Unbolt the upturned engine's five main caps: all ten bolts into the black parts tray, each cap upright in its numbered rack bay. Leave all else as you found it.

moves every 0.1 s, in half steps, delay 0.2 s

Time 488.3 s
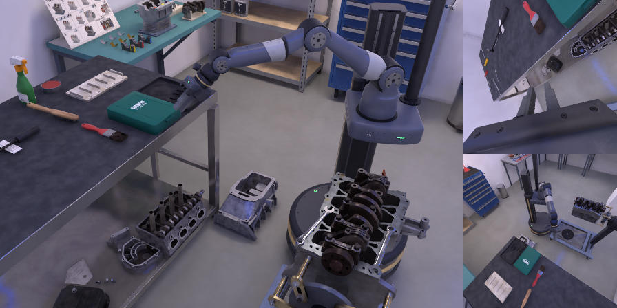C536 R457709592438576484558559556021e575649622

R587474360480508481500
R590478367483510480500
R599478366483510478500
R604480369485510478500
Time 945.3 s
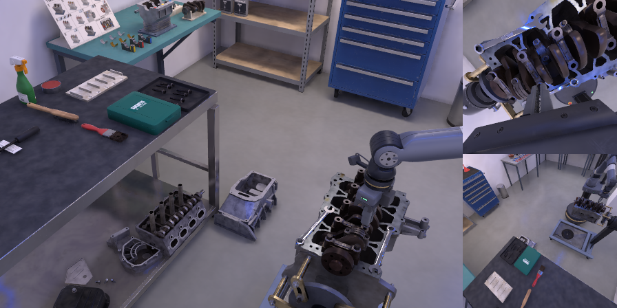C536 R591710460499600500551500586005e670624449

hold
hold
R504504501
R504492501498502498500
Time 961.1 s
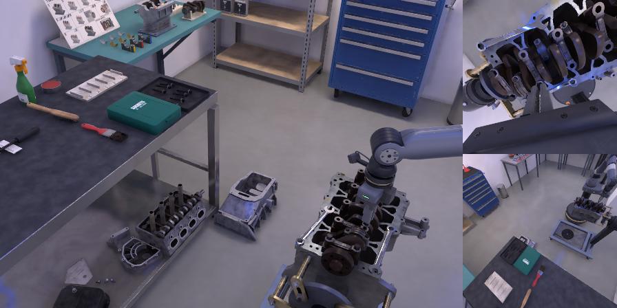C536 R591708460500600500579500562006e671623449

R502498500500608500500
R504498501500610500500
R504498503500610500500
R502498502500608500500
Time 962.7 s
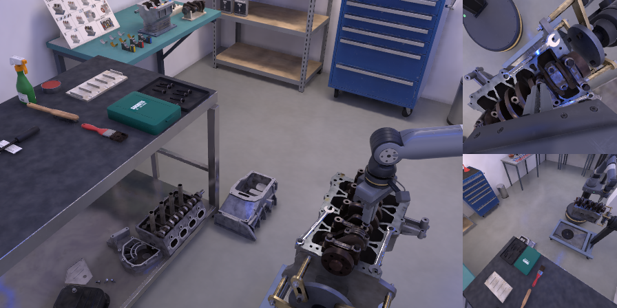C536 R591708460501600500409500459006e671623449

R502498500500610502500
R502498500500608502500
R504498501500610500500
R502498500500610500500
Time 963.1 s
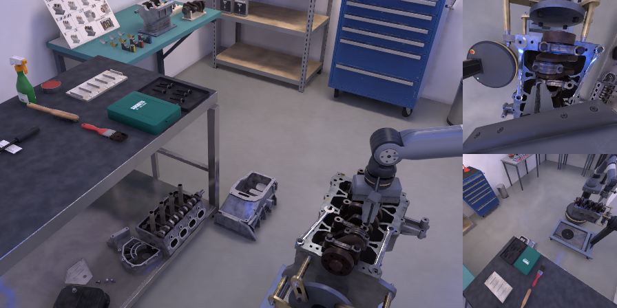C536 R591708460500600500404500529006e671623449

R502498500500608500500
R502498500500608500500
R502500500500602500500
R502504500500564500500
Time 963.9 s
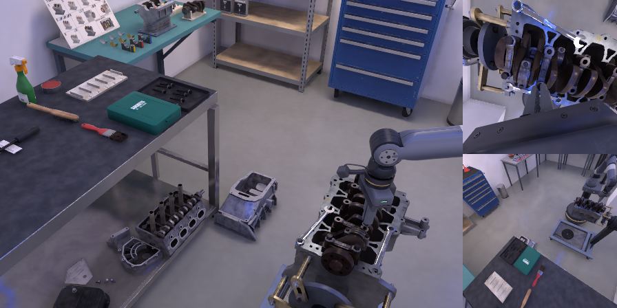C536 R591709460500600500494500600006e670624449

hold
hold
R504516501500484498500
R504516501500464498500
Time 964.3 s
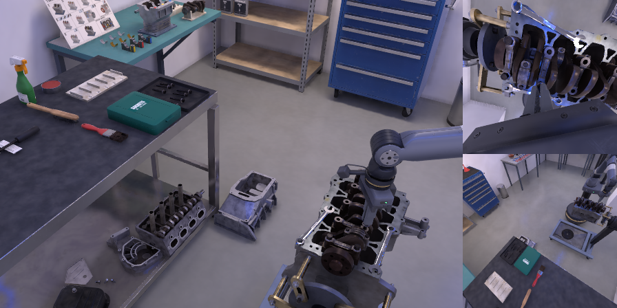C536 R591709460499600500494500600006e670623449

R504514501500432498500
R504514501498404500500
R504514503498390500500
R502514502500388498500
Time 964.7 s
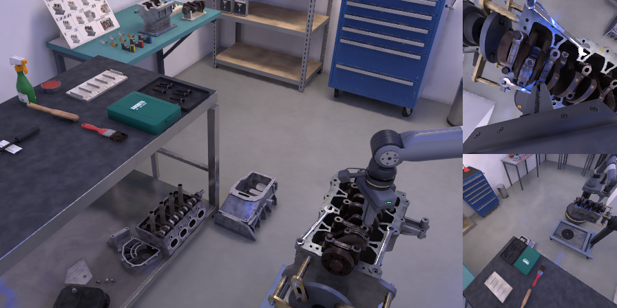C536 R591709460500600501459499591006e671623449

R502514502500388498500
R502514502500390498500
R502514502500390500500
R500514500500390500500
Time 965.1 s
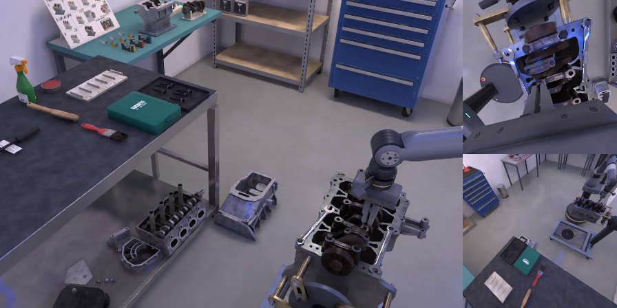C536 R591709460500600500405500532005e671623449

R500514500500388498500
R500514500500386498500
R500516500498390498500
R500516500498388500500
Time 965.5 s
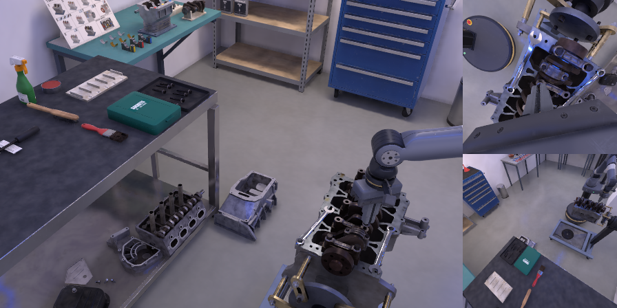C536 R591709460500600500412500453005e671623449

R500516500500386500500
R500516498500388500500
R500516498500388498500
R500514498500390498500
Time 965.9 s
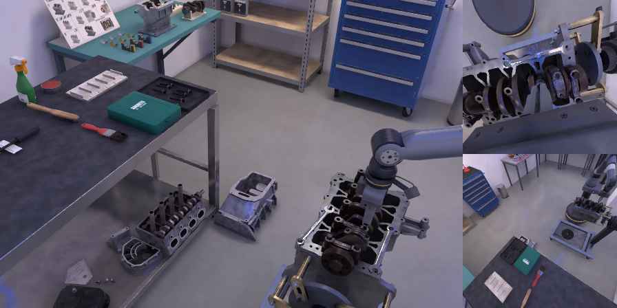C536 R591709460499600500475500403005e671623449

R502514498500390500500
R502514498500388500500
R502514498500386498500
R503516496500388498500
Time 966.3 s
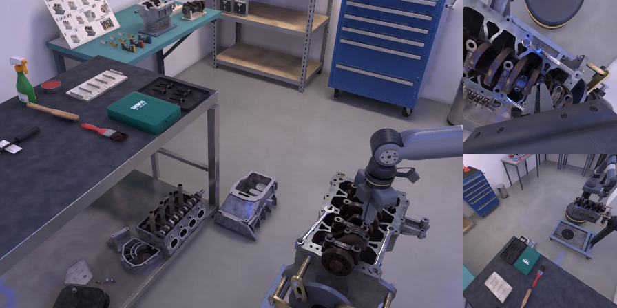C536 R591709460499600500553500415005e671623449

R503516496500386500500
R503516496500386500500
R504516497500388498500
R504516497500390498500
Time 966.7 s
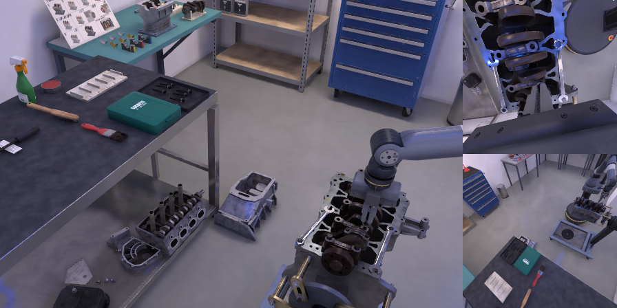C536 R591709460499600500598501482005e671623449

R504516499498388498500
R504516499498388498500
R504516499500388498500
R504516499500396500500
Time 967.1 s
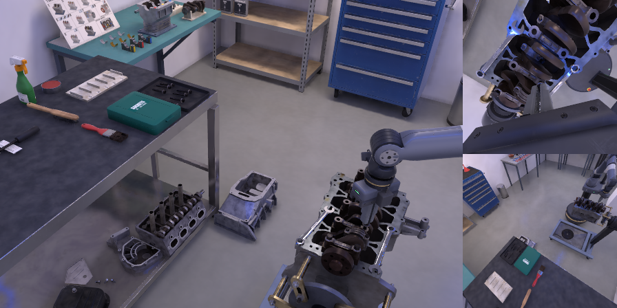C536 R591709460500600500581500559005e670624449

R504516501500432500500
R504516501
hold
hold
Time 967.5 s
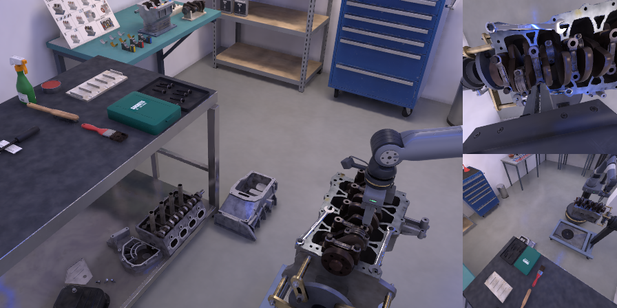C536 R591709460499600501534500594005e671623449

R504502501
R504492501498502498516
R504486501498514500500
R504484503500534500500
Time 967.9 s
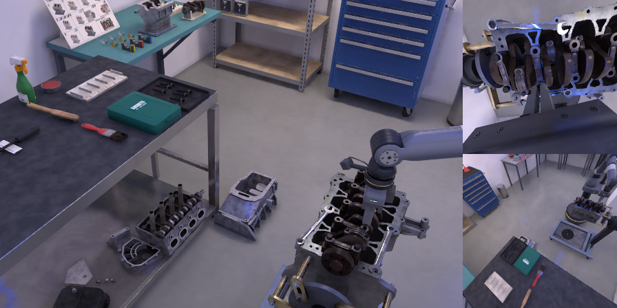C536 R591708460500600500536500593011e671623449

R504490503500564500500
R502496500500590500500
R502498500500604500500
R502498500500608500500
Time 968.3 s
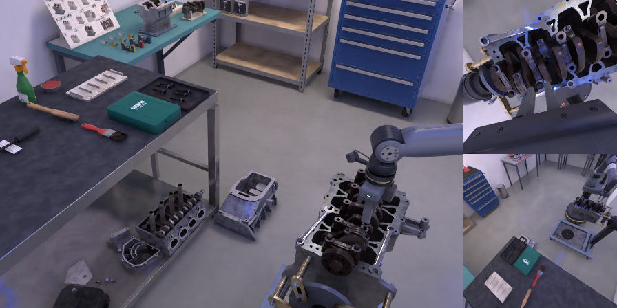C536 R591706460500600500578500562022e671623449

R502498500500606500500
R504500501500608500500
R504500501500608500500
R502498500500608500500
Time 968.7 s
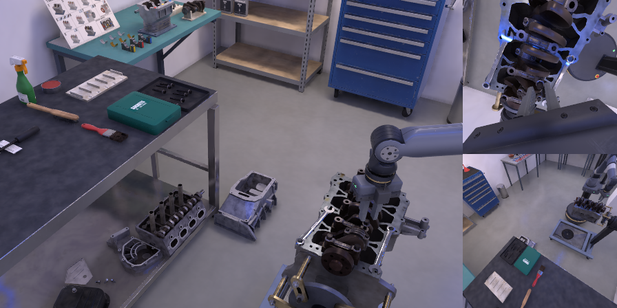C536 R591706460500600500600500497022e671623449

R502498500500606500500
R502498500500608500500
R502498500500608500500
R502498500500606500500
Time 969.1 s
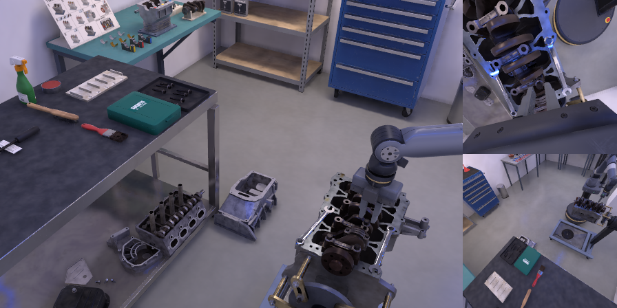C536 R591706460500600500567500426022e671623449

R502500500500606500500
R502498500500608500500
R504498501500606500500
R504500501500606500500
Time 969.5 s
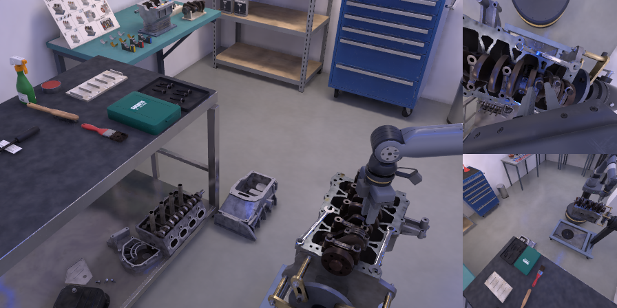C536 R591706460500600500494500400022e671623449

R504500501500608500500
R502498500500608500500
R502498500500608500500
R502498500500606502500
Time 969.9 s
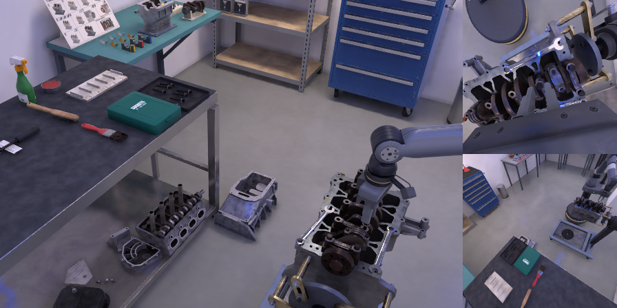C536 R591706460500600500423500436022e671623449

R502498500500606502500
R504498503500608500500
R502498502500608500500
R502498500500606500500
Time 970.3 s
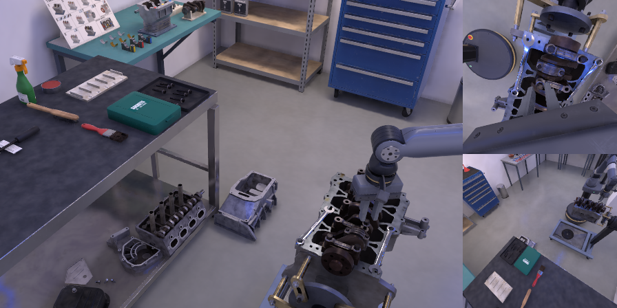C536 R591706460500600500401500510022e671623449

R502498500500606500500
R502500500500598500500
R502500500500562500500
R504498501500524500500
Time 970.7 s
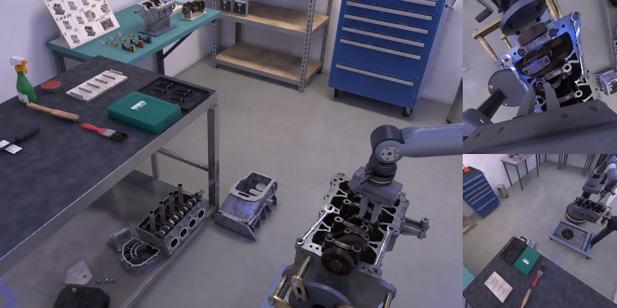C536 R591706460500600500436500577022e671623449

hold
hold
hold
R504502501500502500500
R506504503500506500500
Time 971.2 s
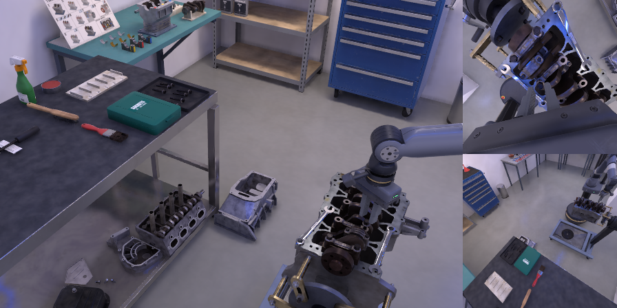C536 R591706460500600500444500583022e671623449

R506508503
R504510501
R502510500
R502510500
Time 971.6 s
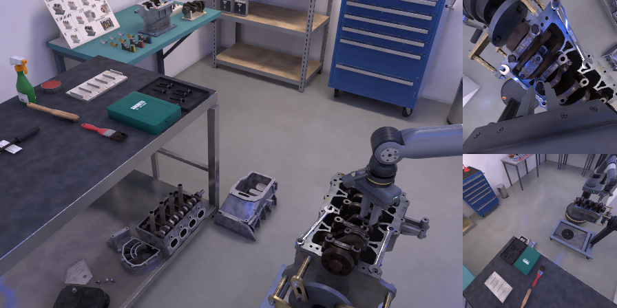C536 R591708460501600500446500584022e671623449

R502510500
R502510500
R502506500
hold
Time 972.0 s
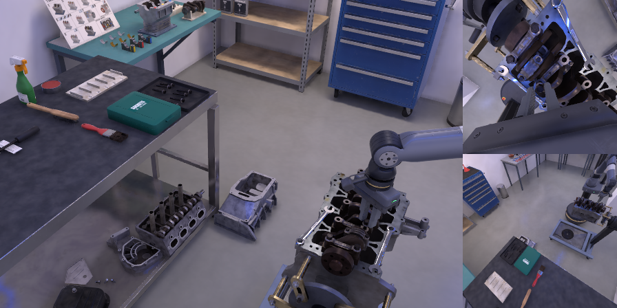C536 R591711460501600500446500584022e670624449

hold
R504498501500500502478
hold
R502498502
hold
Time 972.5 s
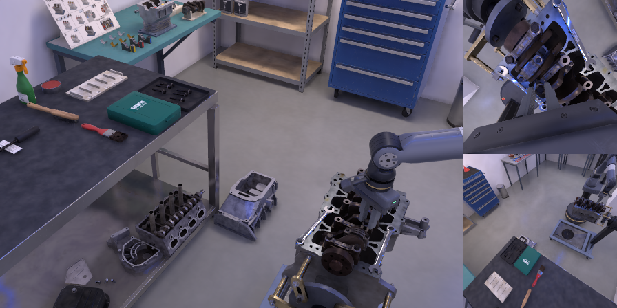C536 R591711460500600500446500584022e670623449

hold
hold
hold
hold
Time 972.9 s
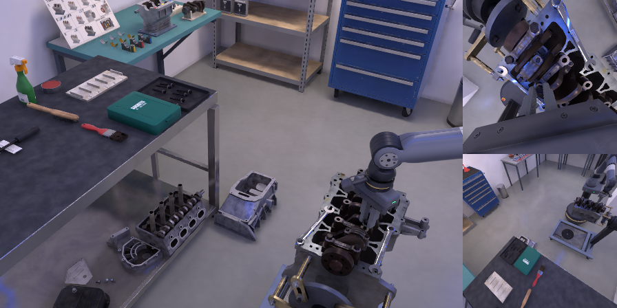C536 R591711460500600500446500584013e670624449

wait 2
R504498501500486500500
R504498501500464500500
R504498501500434500500
R504498501500408500500
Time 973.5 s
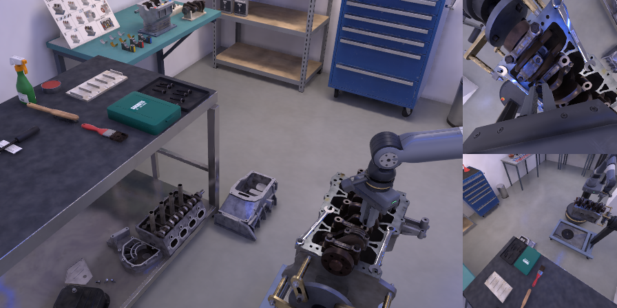C536 R591711460500600500440500580013e670624449

R504498499500394500500
R504496499500394500500
R504496499500392500500
R506496501500392500500
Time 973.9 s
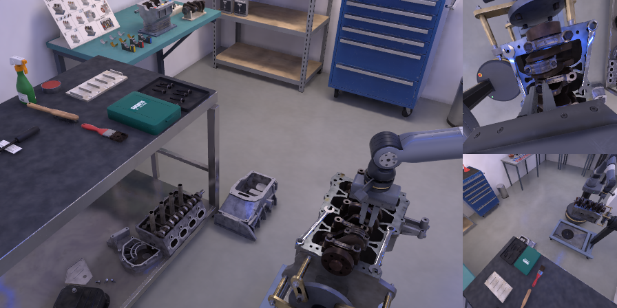C536 R591711460500600500403500525013e670624449

R506496501500392500500
R506496501500392500500
R506494499500390500500
R506494499500392500500
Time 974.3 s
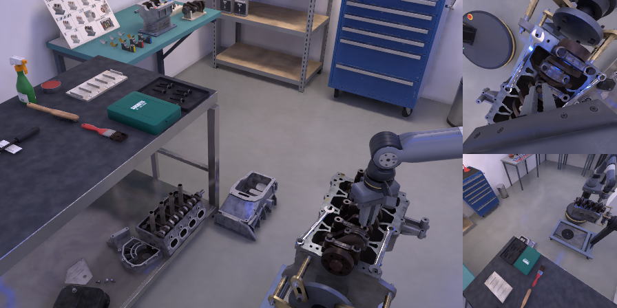C536 R591711460500600500415500447013e670624449

R508494501500390500500
R508494501500392498500
R508492501500392498500
R508492501500392498500
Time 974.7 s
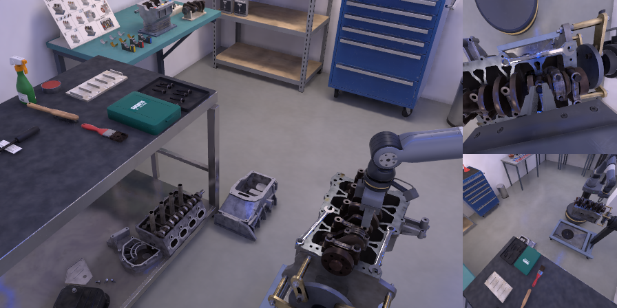C536 R591711460499600500479500402013e670624449

R508492503500392500500
R508492503500392500500
R508492503502392498500
R508490503502392498500
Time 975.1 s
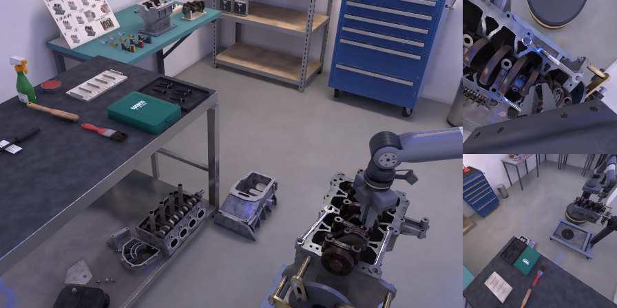C536 R591711460499600499556500417013e671623449

R508490503502392500500
R508490503500392500500
R507490505500390498500
R507488505502392500500
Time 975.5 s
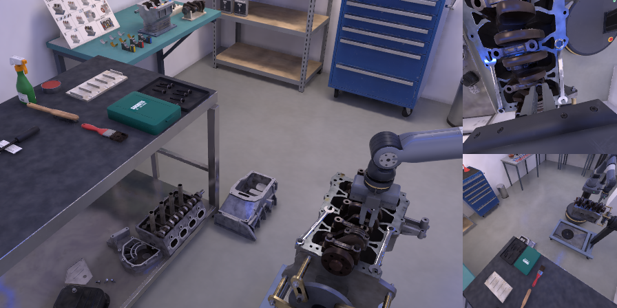C536 R591711460499600500599500483013e671623449

R507488505502392500500
R506494503500392500500
R500498502500394500500
R500498500500400500500
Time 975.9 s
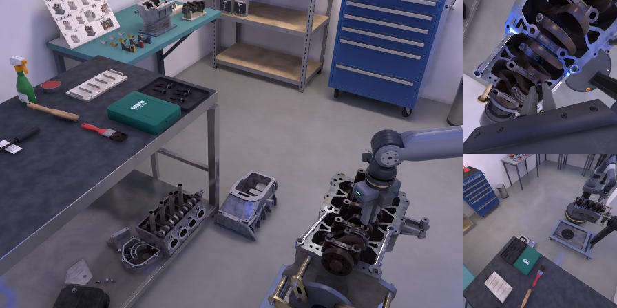C536 R592709460500600500580500560013e671623449

R502498500500436500500
hold
hold
R502496500500500500500
